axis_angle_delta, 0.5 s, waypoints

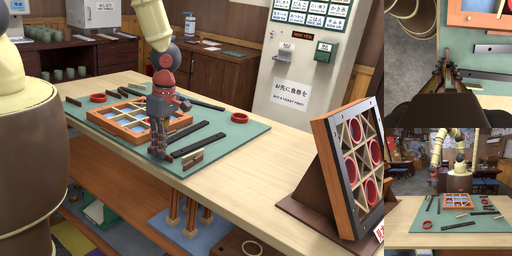R 351 -302 38, 0 1 -100, 99 12 0, 7. Base. Camera -249 -889 507, 71 56 -42, 65 -76 8

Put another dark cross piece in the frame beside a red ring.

position: 0.7 1.2 4.3; rotation: -0.03 -0.05 1.00 2.0; gripper: 0.0
